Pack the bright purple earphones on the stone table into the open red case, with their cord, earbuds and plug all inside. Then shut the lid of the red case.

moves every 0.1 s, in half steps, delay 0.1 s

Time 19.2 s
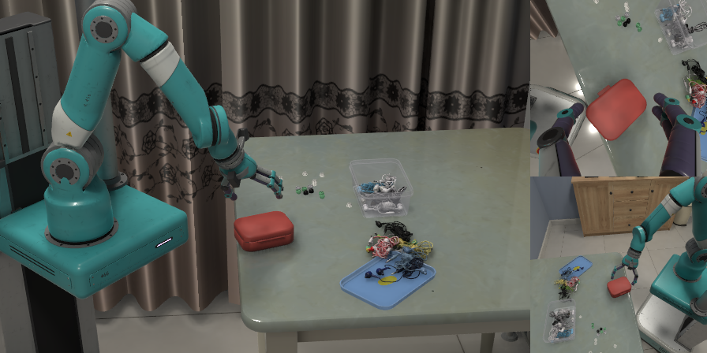C527 R489714653536584539592473473097t500444622i510555623m490555624e427618635

R464452494t500495500i500504500
R479474497
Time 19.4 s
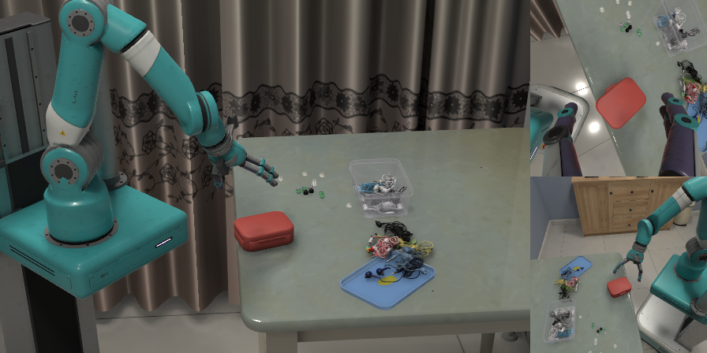C527 R484707652536584539592473473106t500438622i510561623m490561623e417615636

hold
hold
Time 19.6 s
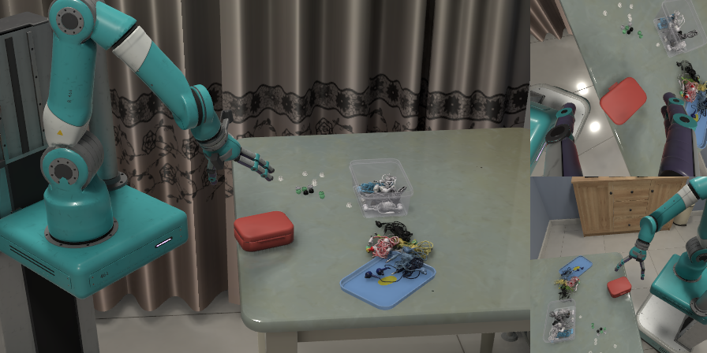C527 R482705652536585539592473473106t500436622i510563623m490563623e413614636

hold
hold
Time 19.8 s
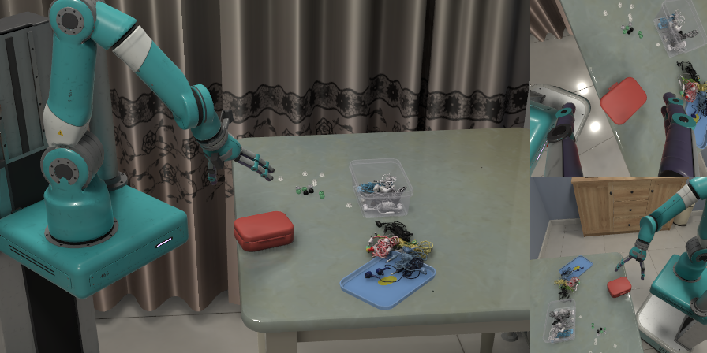C527 R483705652536585539592474473106t500436622i510562623m490563623e413614636

hold
hold
R500500498
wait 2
